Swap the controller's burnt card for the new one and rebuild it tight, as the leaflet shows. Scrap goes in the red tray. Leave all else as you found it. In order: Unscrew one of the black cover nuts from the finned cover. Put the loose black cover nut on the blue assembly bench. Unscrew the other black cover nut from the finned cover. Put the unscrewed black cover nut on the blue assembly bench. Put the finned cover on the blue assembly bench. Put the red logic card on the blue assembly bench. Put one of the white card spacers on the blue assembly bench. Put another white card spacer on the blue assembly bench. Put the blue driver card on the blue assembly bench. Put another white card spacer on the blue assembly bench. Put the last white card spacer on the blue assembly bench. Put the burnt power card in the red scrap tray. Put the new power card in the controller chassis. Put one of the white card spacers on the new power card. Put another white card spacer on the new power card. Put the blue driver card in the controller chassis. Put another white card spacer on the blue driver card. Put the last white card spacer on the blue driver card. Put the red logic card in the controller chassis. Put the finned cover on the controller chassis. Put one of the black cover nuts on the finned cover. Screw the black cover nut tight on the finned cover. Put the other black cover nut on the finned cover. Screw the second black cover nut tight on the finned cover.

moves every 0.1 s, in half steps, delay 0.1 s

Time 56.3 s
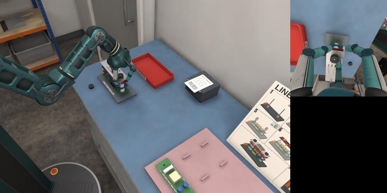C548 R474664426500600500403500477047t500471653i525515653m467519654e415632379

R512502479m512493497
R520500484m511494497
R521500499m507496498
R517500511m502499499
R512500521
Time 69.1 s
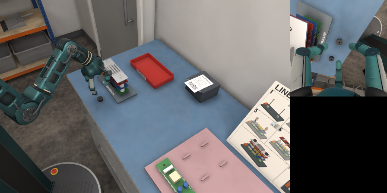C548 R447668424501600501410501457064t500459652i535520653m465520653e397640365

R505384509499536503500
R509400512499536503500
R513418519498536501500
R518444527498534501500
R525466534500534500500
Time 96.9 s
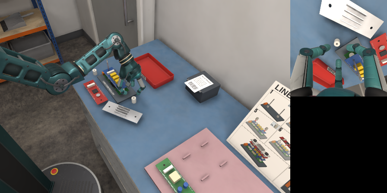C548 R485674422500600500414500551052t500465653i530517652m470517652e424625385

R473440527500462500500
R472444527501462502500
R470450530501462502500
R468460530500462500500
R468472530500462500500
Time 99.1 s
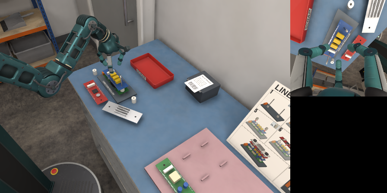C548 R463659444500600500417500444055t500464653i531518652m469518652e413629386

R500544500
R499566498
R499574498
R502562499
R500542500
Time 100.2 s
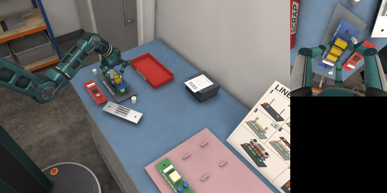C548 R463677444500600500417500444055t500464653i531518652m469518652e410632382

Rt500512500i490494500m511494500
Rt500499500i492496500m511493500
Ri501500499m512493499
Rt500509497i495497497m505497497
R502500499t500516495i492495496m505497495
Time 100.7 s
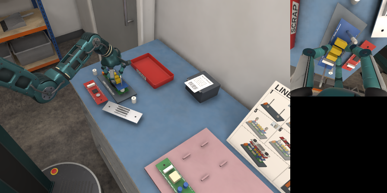C548 R463677444500600500417500444037t500468654i522513653m479512654e410632382

R502492499t500517494i487492494m511494492
R500480500t500516495i488493495
R500460500
R500444500
R500436500
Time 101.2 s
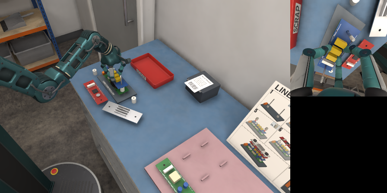C548 R463673444500600500417500444034t500470654i520511651m480511651e410632382

R500436500
R500442500
R500454500
R500474500
hold
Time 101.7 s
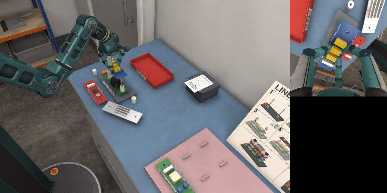C548 R463657444500600500417500444033t500470654i519511651m481511651e413629386

R500498500
hold
R503498497
R520494484500504500500
R543490465499512498500
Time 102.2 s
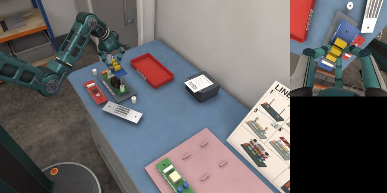C548 R464656444500600500417500445033t500470654i519511651m481511651e414629387

R570494445501520496500
R588502430502524493500
R592524426500524494500
R588546430500520494500
R576570439500516494500
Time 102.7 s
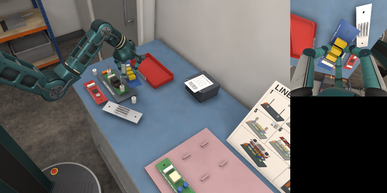C548 R484658427504600500408504461033t500470654i519511651m481511651e420628381

R566586447500514494500
R565596449501514496500
R563596452501514496500
R542586468501510496500
R515570488501506496500
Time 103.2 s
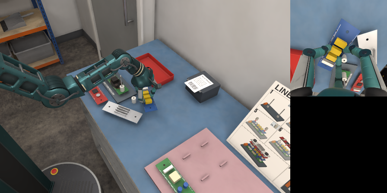C548 R502682413507600499404507474033t500470654i519511651m481511651e424629374

R500550500
R495530504
R497512503
hold
R500502500
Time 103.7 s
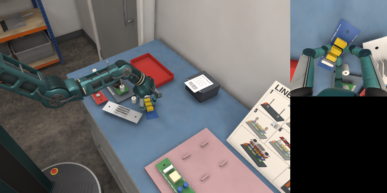C548 R502691413509600499403508475033t500470654i519511651m481511651e425629374

hold
Rm509495496
Rt500511496i496498498m504498498
R500500500t500501498i505503501m495503501
Rt500495498i512507501m488507501
Rt500494499i512507502m487507502
Rt500495499i510506501m487507502
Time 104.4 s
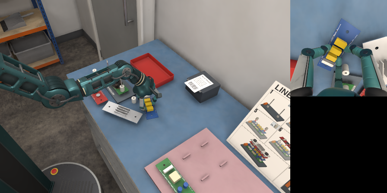C548 R502691413509600499403508475040t500468653i523513652m478513651e425629374

R500498500i504502500m490506501
R500478500t500499500m492505501
R499454503t500501500m494503501
R485434516500502500500m501499500
R468426530501506502500m504498500
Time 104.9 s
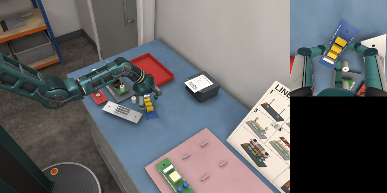C548 R502686413509600499403508475060t500463652i532518652m464521653e424629374

R453422547501508502500
R443420559499510504500
R436424565499510504500
R433430569499510504500
R426446573499510504500
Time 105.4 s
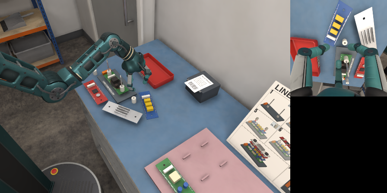C548 R490666426507600499402507482057t500464652i532518652m468519653e421628381

R422458579501510504500
R417476581500512506500
R417488583500516506500
R417502583500516506500
R420510580502514506500
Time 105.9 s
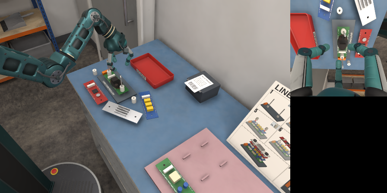C548 R469656447503600499400503494057t500464652i532518652m468518653e416623394

R436512564502512506500
R456508543501508504500
R478506521501504502500
hold
R500500500
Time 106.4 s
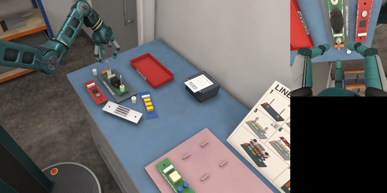C548 R454658461500600500400500503057t500464652i532518652m468518653e410618404

hold
hold
R500518500t500504500i496498500m505497500
R502536499
R502554499t500504500i496498500
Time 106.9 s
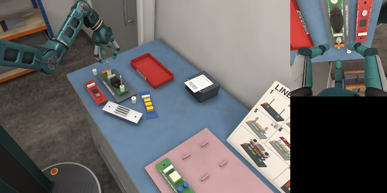C548 R454660462500600500400500503055t500465652i531518652m469518653e410618404

R500566500t500504500i496498500m503498500
R499572498t500502500i497498499m504498499
R500568500i499499500m502499500
R500552500t500502500i497499500m503498499
R500534500t500505499i493496498m507496498
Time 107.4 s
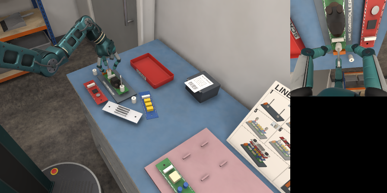C548 R454677461500600500400500503043t500470652i526515652m475514652e410620402

R500518500t500501500i499499500m501499500
Rt500499501i502501501m498501501
hold
Ri502501501m497502501
Rt500503500i498499500m502499500
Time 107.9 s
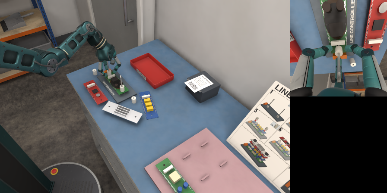C548 R454682462500600500400500503040t500471653i525514652m476514652e410620402

Rt500509500i493496500m508496500
Rt500513500i489494500m511494500
R500502500t500511500i489494500m510494500
Rt500504498i495497498m505497498
Rt500507496i491495495m509495495
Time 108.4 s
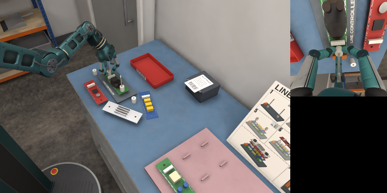C548 R454682462500600500400500503018t500483653i516509653m485509653e410620402

Rt500511494i487492492m513493492
hold
R499494498t500510496m512493494
R499472498
R500448500
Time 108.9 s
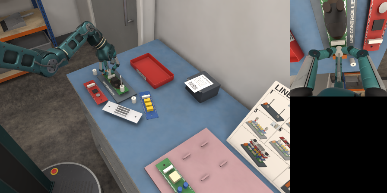C548 R454681462500600500400500503016t500485652i515509652m486508651e410620402

R500428500
R499418498
R499414498
R500416500
R500424500
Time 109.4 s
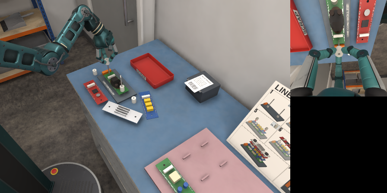C548 R454661461500600500400500503016t500485652i515509652m487508651e410619403

R489442500
R433484497
R377530495
R377572495
R407596495
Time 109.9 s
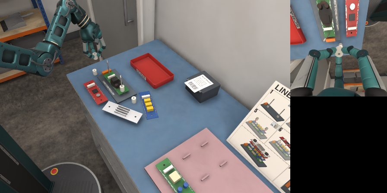C548 R437656461500600500400500503016t500485652i515509652m487508651e404621403

R426608495
R435608498
R459596498
R485576499
R498550501
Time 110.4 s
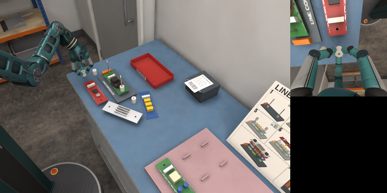C548 R421683460500600500400500503016t500485652i515509652m487508651e394628396

R500532500
hold
R502504499
hold
hold
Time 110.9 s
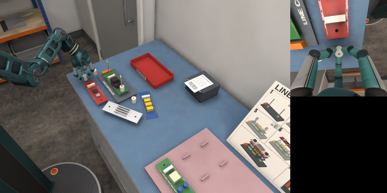C548 R421689460500600500400500503016t500485652i515509652m487508651e393628396

Rt500507497i490494495m509495496
R500498500t500502499i497498499m503498499
Rt500499500i501500500m499500500
Rt500499500i501501500
Rt500498500i501501500m499501500
R500496500t500498500i502501500m498501500
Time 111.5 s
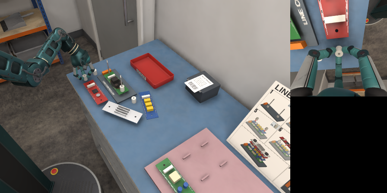C548 R421689460500600500400500503019t500483652i517510652m485509652e394628396

R500476500t500495500i504502500m495503500
R503454497t500495500i504502500
R519436489t500496500m496502500
R541428479500498500500t500497500
R562426467500496500500
